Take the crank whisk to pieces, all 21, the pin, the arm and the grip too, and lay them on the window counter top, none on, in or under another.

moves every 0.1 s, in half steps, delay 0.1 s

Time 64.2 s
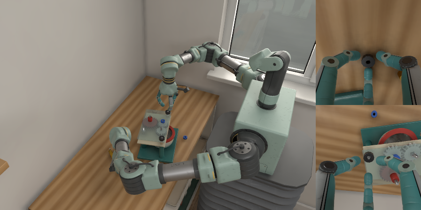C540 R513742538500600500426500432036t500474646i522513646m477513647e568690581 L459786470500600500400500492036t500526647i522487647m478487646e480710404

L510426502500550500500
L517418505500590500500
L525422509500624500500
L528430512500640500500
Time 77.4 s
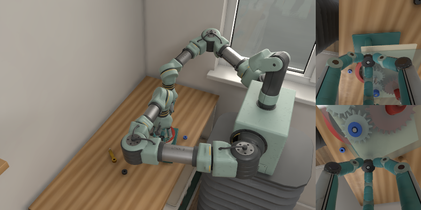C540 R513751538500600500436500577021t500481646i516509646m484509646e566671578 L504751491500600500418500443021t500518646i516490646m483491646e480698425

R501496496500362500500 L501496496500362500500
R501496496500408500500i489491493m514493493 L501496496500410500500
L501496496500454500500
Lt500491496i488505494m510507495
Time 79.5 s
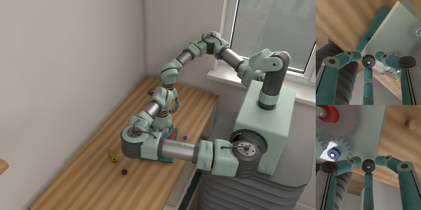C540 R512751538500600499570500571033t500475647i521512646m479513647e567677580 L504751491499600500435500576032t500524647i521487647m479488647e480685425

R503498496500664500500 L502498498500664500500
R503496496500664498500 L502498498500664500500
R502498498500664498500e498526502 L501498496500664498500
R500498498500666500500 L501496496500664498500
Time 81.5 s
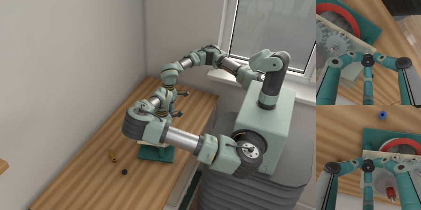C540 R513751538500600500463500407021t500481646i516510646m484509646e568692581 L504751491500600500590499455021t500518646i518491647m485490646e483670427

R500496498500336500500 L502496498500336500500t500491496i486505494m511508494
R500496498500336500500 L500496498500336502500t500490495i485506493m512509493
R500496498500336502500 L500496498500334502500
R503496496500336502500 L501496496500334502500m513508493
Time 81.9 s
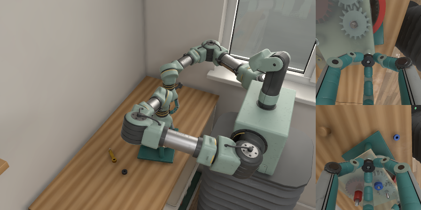C540 R513751538500600500548500412021t500481646i516510646m484509646e568686581 L504751491500600500591500541021t500518646i517491646m484491646e482674427

R503496496500336502500 L501496496500334500500
R500496498500336500500 L501496496500336500500e492542490
R501496496500334500500 L501496496500336500500
R501494496500334500500 L501496496500336502500
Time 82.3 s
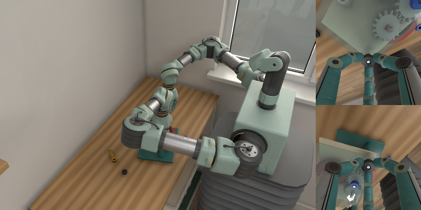C540 R513751538500600499598500482021t500481646i516510646m484509646e568681581 L504751491500600500526500597021t500519646i516491646m484491646e481680425

R501494496500336502500 L501496496500336502500
R500494498500336502500 L501496496500336500500
R501496496500336500500 L501496496500336500500
R501496496502336500500 L501496496500336500500i488506494
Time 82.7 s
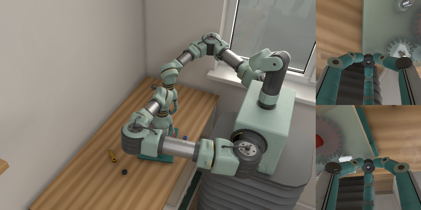C540 R513751538500600499576500565021t500481646i516510646m484509646e567676580 L504751491500600500441500581021t500519646i516491646m484492646e480686425

R501496496500336500500 L501496496500334500500
R500494498500336502500 L501496496500334500500
R502494498500336500500 L501496496500336500500
R501494496500334500500 L501496496500336500500e505552507
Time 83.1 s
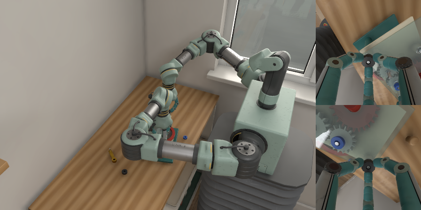C540 R513751538500600500487500599021t500481646i516510646m484509646e567672579 L504751491500600500400500494021t500518646i516490646m484491647e480693425

R501496496500334500500 L503496496500336500500
R501496496500336500500 L503496496500336500500
R501496496500366500500t500505498i494496497m507496497 L503496496500364500500t500495498i493504497m507504497
Rt500501500i500500501m501500500 L503496496498418500500t500501500i499500500m500501500
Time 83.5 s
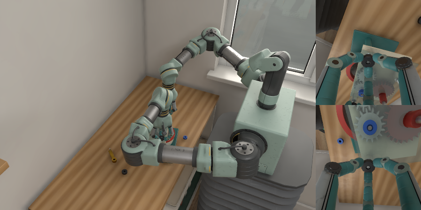C540 R513751538501600500421500562021t500481646i515510646m484509646e566669577 L504751491500600500433500426021t500518646i516490646m484491647e481701425

R503496496500490500500t500499500i501501500m499501500 L503496496500492500500t500502500i501499500m499499500
R502496498500564500500t500498500i503501500m498502500 L503496496500564500500t500503500i502499500m498499500
R502496498500618500500t500497499i503502499m498502499 L501498496500618500500t500503500i503498500m497498500
R502498498500648500500 L500498498500648500500t500502500
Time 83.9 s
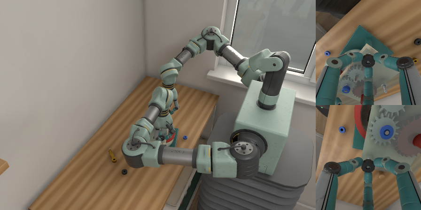C540 R512751538501600500418500558026t500479647i517511646m481511647e566670577 L504751491500600500436500423026t500521646i518489647m481490647e481699425

R502498498500660500500i502501500 L500498498500658500500i502499500
R502498498500662500500t500499500m499501500e499520504 L502496498500662500500t500501500m499499500
R502498498500664500500i502500501m499501501 L502496498500664500500
R502498498500664500500t500499501 L503496496500664500500t500502501i501500500
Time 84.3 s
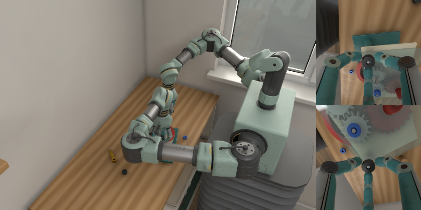C540 R512751538501600500489501599030t500477646i520512646m480512646e567673579 L504751491500600499400500497030t500523646i520488647m479488647e480691425

R503498496500664500500i501500500 L502498498502664500500
R503496496500664500500 L502498498502664500500t500501500e500464498
R502496498500664500500 L500498498500664500500
R502498498500664498500 L501496496500664500500
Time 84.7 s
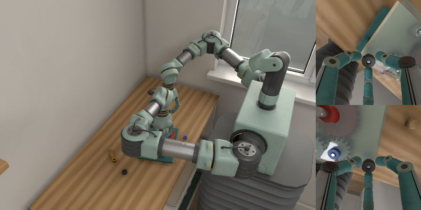C540 R513751538500600499570501571032t500476647i521512646m479512647e567676580 L504751491500600500435500576032t500524647i521488647m479488647e480684425

R502498498500664498500 L501498496500664500500
R501498496500664498500 L502498498500664500500
R501496496502664500500 L502498498500664500500
R501498496502664500500 L502496498500664500500
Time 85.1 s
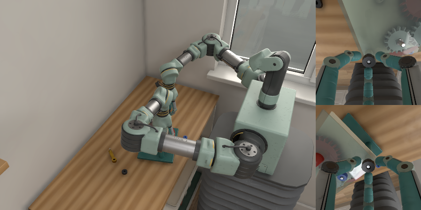C540 R512751538500600499598500479032t500476647i521512646m479512647e568681581 L504751491500600500529500596032t500524646i521488647m479488647e481678426

R502498498502664500500 L501496496500664500500
R502498498500664500500 L501496496500664498500
R502498498500666500500 L500498498500664498500
R502498498500666500500 L502498498500664500500
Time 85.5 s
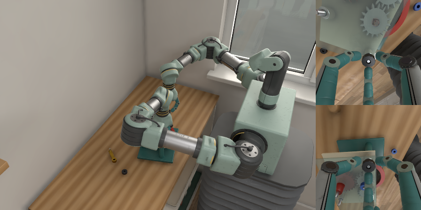C540 R512751538499600500555500417032t500476647i521512646m479512647e568686581 L504751491500600500588500548032t500524646i521488647m479488647e482673427

R503498496500664500500 L502498498500664500500
R503498496500664500500 L502498498500664500500
R501496496500664500500t500506500i496498500m505497500 L500498498500664500500t500496500i495503500m506503499
R500498498500664500500 L501496496500664500500e505488505
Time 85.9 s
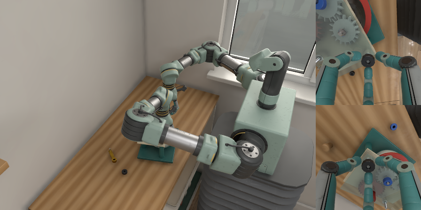C540 R513751538500600500470500405032t500476647i521512646m479512647e568692581 L504751491500600500593500463032t500524646i521488647m479488647e483668428

R500498498500638500500t500506500i496498500m505497500 L501496496500638500500t500496501i495503500m505503500
R500498498500590500500t500501499i496497500m505497499 L503498496500590500500t500496500i499501499m502501500
R503498496500546500500t500504498i497498499m503498498 L503498496500546498500t500495500m500500499
Rt500508497i492496496m508495496 Lt500498499i496503498m504502498
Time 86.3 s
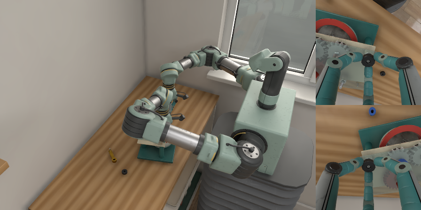C540 R512751538500600500416500445024t500480647i518510647m484510647e568696581 L504751491500600500548500412024t500520647i518489647m483491647e484667428

R503498496t500512495i487494493m512492493 Lt500495498i491506497m510505496
Rt500513495i487493493m514491493 Lt500493496i488507495m513506494
Rm514491492
Rt500511495 Lm512505495
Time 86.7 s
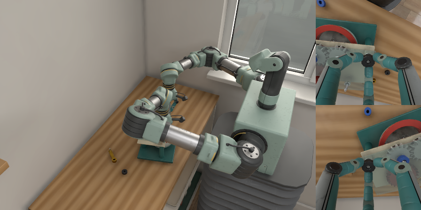C540 R513751538500600500414500449021t500482647i516510646m484509646e568697581 L504751491501600500544499410021t500518646i516490647m483491647e484667428

R501496496500472500500 L501498496500474502500
R501496496500426500500 L503496496500426502500
R501496496500380500500 L503496496500380500500
R501496496500352500500 L503496496500352500500
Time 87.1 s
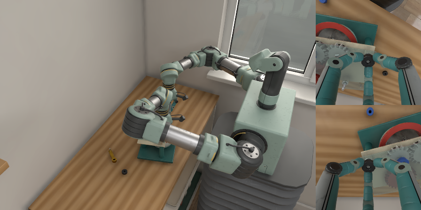C540 R513751538500600500426500433021t500482647i516510646m484508646e568694581 L504751491500600500561500421021t500518646i517491647m484491647e483668428

R501496496500340500500 L501496496500340500500t500493497i488505494m512506494
R503496496500336500500i489491494m515494493 L501498496500336500500t500492496i486505493m513507493
R503496496500334502500 L501496496500334500500t500490496i484506493m514508493
R503496496500334502500 L500496498500334500500i484506492m515508492
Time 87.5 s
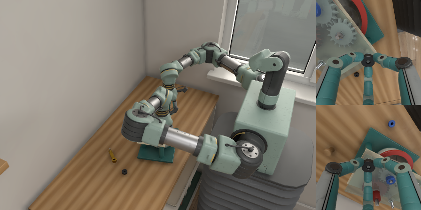C540 R512751538500600500502500400021t500482647i516510646m484509646e568688581 L504751491501600500600499494021t500518646i517491647m484491646e482672427

R503496496500334500500 L501496496500334500500
R503496496500334500500 L501496496500334502500
R503496496500334500500 L501496496500334502500t500489495
R502496498500334500500 L501496496500334502500
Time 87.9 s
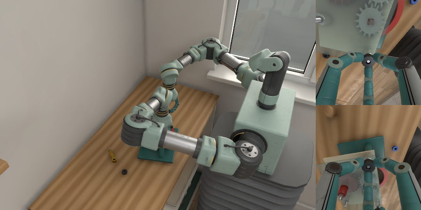C540 R513751538500600500579500439021t500482647i516510646m484509646e568683581 L504751491500600500567500574021t500519647i516491646m484491646e481676426

R500496498500334500500 L501496496500334500500
R500496498500334500500 L501496496500334500500
R500496498500334500500 L501496496500334500500i484505493
R500496498500334502500 L501496496500332500500
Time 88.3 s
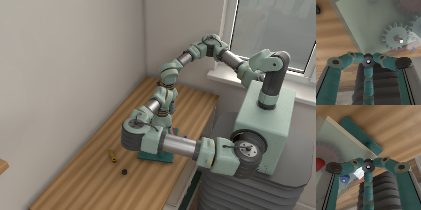C540 R513751538500600499597500524021t500482647i516510646m484509646e567678580 L504751491500600500484500599021t500519646i516491646m484492646e481682425

R500496498500334502500 L501496496500332500500e496550497
R502496498500334502500 L501496496500334500500
R500496498500334500500 L503498496500334500500
R500496498500334500500 L503498496498334500500
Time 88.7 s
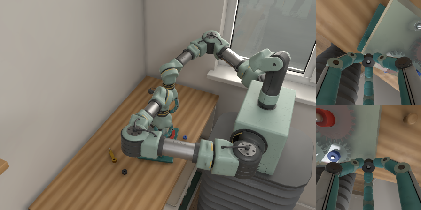C540 R513751538500600499542500591021t500482647i516510646m484509646e567674579 L504750491500600500413500549021t500518646i515490646m483491647e480689425

R500496498500334500500 L503496496498334500500
R500494498500334502500 L503496496498334500500
R500496498500334502500 L503496496500334500500
R501496496500334502500 L503496496500334500500
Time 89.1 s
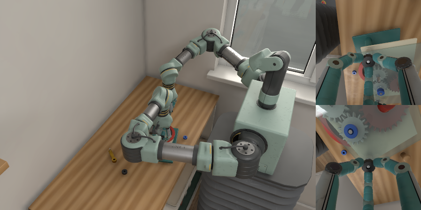C540 R513751538501600500455501589021t500482647i516510646m484509646e566670578 L504750491500600500407500462021t500518646i515490647m483491647e480696425

R501496496500364500500t500506498i494495497m508497497 L503496496500364500500t500495498i493503497m508504497
R501496496502416500500t500501500i499500500m500500501 L503496496500416500500t500501500i500501500m500501500
R501496496500490500500t500499500i501501500m499501500 L503498496500492500500t500502500i501499500m499499500
R501496496500564500500t500497500i502501500m498502500 L501498496500564500500t500503500i502498500m498499500
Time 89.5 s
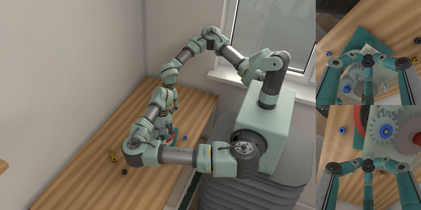C540 R513750538501600500409500542023t500480647i516511646m483509647e566668577 L504750491500600500451500413023t500519646i516489647m482491647e481701425

R502498498500618500500t500497499i504502499m497502499 L500498498500618500500t500503500i503498500m497498500
R502498498500648500500t500497499m497502499 L500498498500648500500t500503500i503498500
R502498498500660500500i502501500 L502498498500660500500
R502498498500664500500t500498500e501516504 L502496498502662500500i502500500e496458499
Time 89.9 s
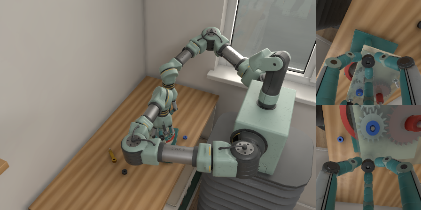C540 R512750538500600500458500591031t500477646i520512646m479512646e566671578 L504751491500600499406500465030t500523646i519487647m479489647e480694425

R502498498500664500500i501500501 L502496498502664500500t500501500m500499499
R502496498500664500500 L500496498502664500500t500501500
R503496496500664500500 L501498496500664500500
R503498496500666498500 L501498496500664500500
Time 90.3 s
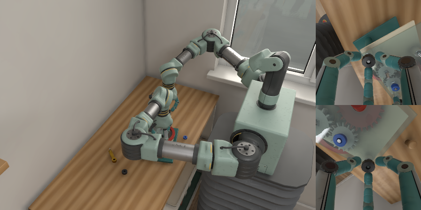C540 R512750538500600499533501594033t500476647i521512646m479512646e567673579 L504750491500600500409500541032t500524646i521487647m479488647e480687425

R503498496500666498500 L502498498500664500500
R502498498500666498500 L502496498502664500500
R502498498502664500500 L502496498502666500500
R500496498502664500500 L500496498500666500500
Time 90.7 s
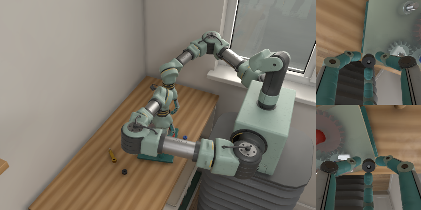C540 R513750538500600499594500533033t500476647i521512647m479512646e568678580 L504750491500600500474500597032t500524646i521487647m479488646e481680425

R503498496502664500500 L501498496500664500500
R503498496500664500500 L500498498500664500500
R503498496500664500500 L502498498500664500500
R500496498500666500500 L502498498500664500500
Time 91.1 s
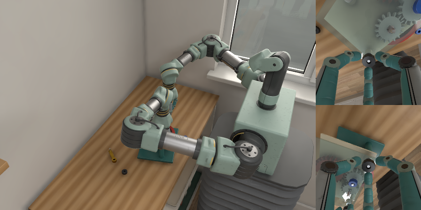C540 R513750538500600500585500448033t500476647i521512647m479512646e568682581 L504750491500600500559500581032t500524646i521487647m479488646e482675426

R500496498500666500500 L502498498500664500500
R502498498500666500500 L503496496500664498500
R502498498500664500500t500505500i496497500m504498500 L501496496500666500500t500495500i495504499m504502500
R503498496500664500500 L501496496500666500500
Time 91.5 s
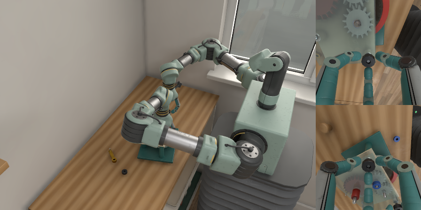C540 R513750538499600500512500401033t500476647i521512647m479512646e568688581 L504750491500600500600500505032t500524646i521487647m479488646e483670427

R503498496500634500500t500505500i496497500 L500498498500636500500t500495500i495503500m504502500
Rt500505500i496498500m504498500 L502498498500582500500t500499500i500501500m504503500
R501498496500510500500t500500499i495498500m504498500 L503498496500508500500t500501500i501500500m504503500
R501498496500436500500t500503498i496499498m503497498 L501498496500436500500t500498500i498502499m501500500
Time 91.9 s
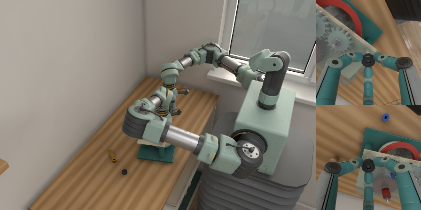C540 R513750538499600500449500414024t500481647i517509647m483511647e568692581 L504750491500600500582500442024t500520647i517489647m483490647e484667428

R501498496500382500500t500507497i491496496m507494496 L501498496500382500500t500494498i492505497m506503497e490530490
R500496498500352500500t500512495i487493492m512493493 L503498496500352500500t500492497i490506496m507505496
R500496498500340500500i488492493m514494493 L500498498500340500500i489506495m508506495
R500496498500336500500 L501498496500336500500t500492496i488506494m509507494
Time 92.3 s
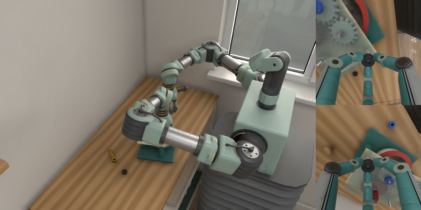C540 R513750538500600500516500401021t500482646i515510646m483509646e568687581 L504750491500600500600500508021t500519647i517491647m484490646e482671427

R501496496500336500500 L501496496502336500500t500491496i487506494m510507494
R501496496500336502500i489491494m513494494 L501496496502336500500t500490495i486507493m512508494
R501494496500336502500 L503496496500336500500t500489495i485507493
R501496496500334502500 L501496496500334500500
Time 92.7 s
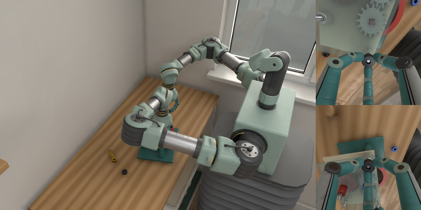C540 R513750538500600499580500441021t500482646i516509646m484509646e568682581 L504750491500600500566500575021t500519646i516491646m484491646e481676426

R501494496500334500500 L501496496500334500500
R501496496500334500500 L501496496500334500500m512508493
R501496496500336500500 L501496496500336500500
R501496496500336502500 L503496496500336500500
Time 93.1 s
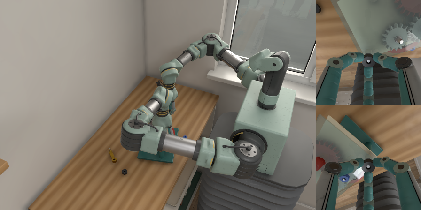C540 R513750538500600499597500526021t500482646i516509646m484509646e567677580 L504750491500600500482500598021t500519646i516491646m484491646e480682425

R501496496500336502500 L503496496500336500500
R503496496500334502500 L503496496500334500500
R502496498500334500500 L501498496500334500500
R503494496500336500500 L501496496498334500500
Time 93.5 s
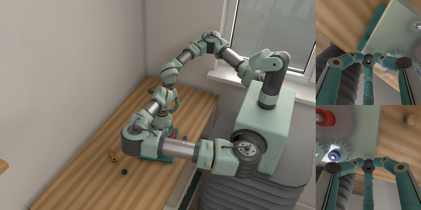C540 R513750538500600499541500591021t500482646i516509646m484509646e567673579 L504750491500600500412500548021t500519646i516491646m484491646e480688425

R500496498500336500500 L501496496498336500500e501550504
R501496496500336500500 L501496496500336500500
R501496496500334500500 L501496496500336500500
R503494496500334500500e492476488 L501496496500334500500
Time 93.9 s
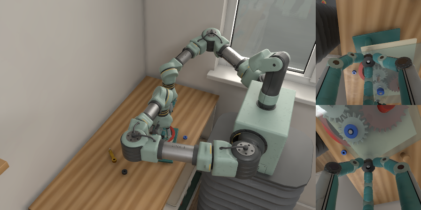C540 R513750538501600500455500589021t500482646i516509646m484509646e566670578 L504750491500600500407500462021t500518646i515490646m483491646e480696425

R500494498500362500500 L501496496500362500500
R500490498500410500500 L501492496500408500500
Ri488491493m513494494 Lm514507493
L502494498
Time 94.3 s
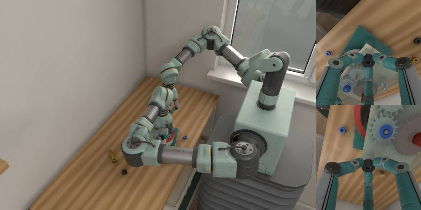C540 R513750538501600500408501540021t500481646i516509646m484509646e566667577 L504750491500600500453500412021t500518646i515490647m483491646e481700425

Lt500493497i491507495m510504496
hold
hold
hold
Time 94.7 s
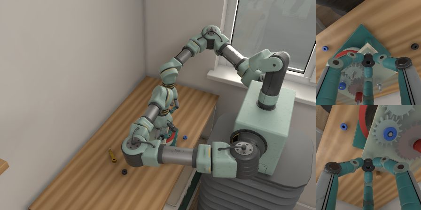C540 R513750538501600500407501537021t500481646i516508646m484509646e566667577 L504749491500600500457500410021t500518646i516490647m484490646e481700425

R503494496 L503500496
R503496496t500508497i491493495m509496496 L501502496t500495498i492505496m507504497
R503498496500504502500t500503499i497498499m503498499 L501504496500506500500t500498499i497502499m503501499
R503498496500516500500t500499500i501500500m499500500 L501502496500518500500t500501500i501500500m499500500
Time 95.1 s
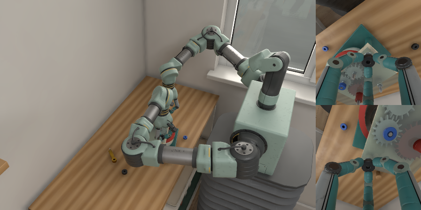C540 R512750538500600500407500537022t500481647i517508647m484509646e566667577 L504750491500600500456500410022t500519646i516490647m483490647e481700425

R503498496500558500500t500498500i502501500m498501500 L503500496500558500500t500502500i502499500m498499500
R502498498500602500500t500497500i503502500m498502500 L503498496500602500500t500503500i503498500m497498500
R502498498500636500500t500497500i503502500m497501500 L500498498500636500500t500503500i503498500m497498500
R502498498500652500500 L500496498500652500500
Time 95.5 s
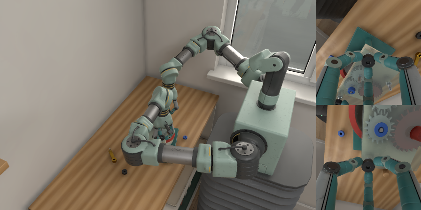C540 R512750538500600500431500572028t500477647i520510647m481511647e566669577 L504750491500600500423500437028t500522646i519488647m481488647e480696425

R502498498500658500500i502501500m498501500 L502496498500658500500t500502500i502499500
R502498498500662500500t500499500i501501500 L502496498502660500500e498458498
R503498496500662500500 L502498498502662500500t500501500
R503498496500662500500i500501500 L500498498502662500500
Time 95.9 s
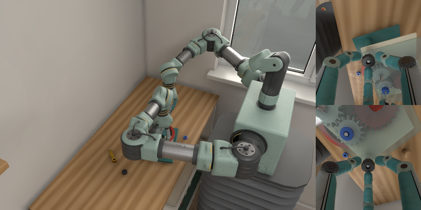C540 R513750538500600500510500600032t500476647i521511647m479512647e567672579 L504750491500600500402500517032t500524646i521487647m479488647e480689425

R503498496500662500500 L500498498500662500500
R502498498500662500500 L501496496500662500500
R502498498500662500500 L503496496500662500500
R502498498500662498500 L502496498500662500500
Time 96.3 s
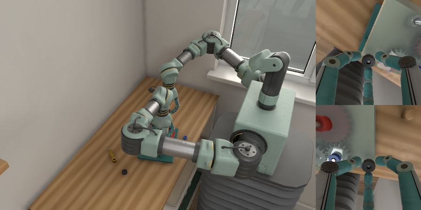C540 R513750538500600499583500556032t500476647i521512647m479512647e568676580 L504750491500600500450500587032t500524646i521487647m479488647e480682425

R501496496500662500500 L502498498500662500500
R501496496500662500500t500505500i496498500m504498500 L502498498500662500500t500496500i496503500m504503500
R501496496500662500500t500506500i495497500m505497500 L501498496500662500500t500495500i495503500
R502498498500652500500t500506500i495497500 L501496496502652500500i495503500m505503500
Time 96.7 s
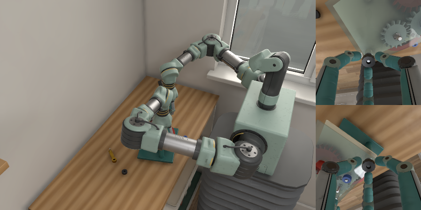C540 R512750538499600499596500473026t500479647i519511647m482511647e568681581 L504750491500600500535500594026t500521646i518489647m482489647e481676426

R502498498500608500500t500506500i495497500m505497500 L501498496500608500500t500495500i495503499m505503499
R502498498500548500500t500502499i497499499m502499499e494506497 L503498496500548498500t500499500i498501499m501501500
R503498496500470500500t500506497i492497496m507495496 L502498498500470500500t500496498i493504497m506503497e496518499
R503498496500408500500t500510495i487494493m512492493 L501498496500406500500t500491496i488507494m511506495
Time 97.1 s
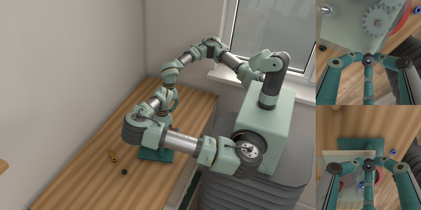C540 R513750538499600500578500438023t500481647i517509647m483510647e568683581 L504750491500600500568500573023t500520647i517490647m483490647e482674426

R501498496500366500500t500512494i485493492m515491492 L501498496500366500500t500488494i485509491m514508492
R501496496500348500500i487492493m515493493 L501496496500348500500t500489495i485507492m512509493
R501496496500342500500 L500496498500340500500i483504492m509511493
R502496498500340500500i487491493 L503496496500338500500i482500493m507515493
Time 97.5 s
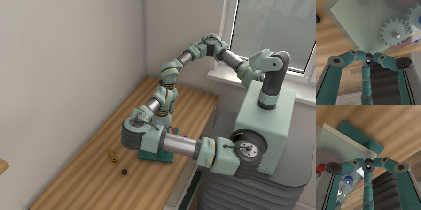C540 R512750538500600499600500508021t500482646i516510646m484509646e568678580 L504750491500600500500500600021t500519646i518497646m488485646e481680425

R503496496500338500500 L503496496500336500500i482498493m506518493
R502496498500338502500 L505496497500338500500i483495494m505520493
R502496498500338502500 L504496499500338500500i484492495m504522493
R502496498500338502500 L506494503500338502500i487493497m503522494
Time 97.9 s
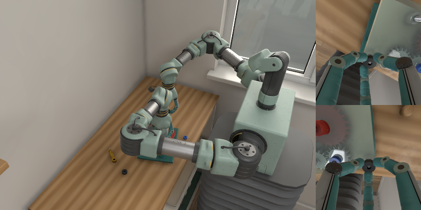C540 R512750537501600500558500582021t500482646i516509647m484510647e567674579 L503750490500600500423500564018t500519646i513496644m492483645e480685424

R502496498500338502500 L505494505500338502500
R502496500500338500500 L502494509500336502500i494500498m499521496
R500498500500338500500 L498494508500336500500t501488494i496504498m498521496
R500498500500338500500 L496496507502336502500t501486493m496520496
